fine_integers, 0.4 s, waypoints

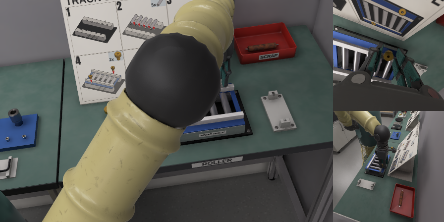R 781 28 934, 0 0 -100, 87 -49 0, 35. Camera 219 -543 1700, 38 55 -74, 77 -63 -7
78072,2813,93404,-27126,-15792,-74,3507

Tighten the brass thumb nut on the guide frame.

78018,2790,93434,-22731,-21621,-57,3510
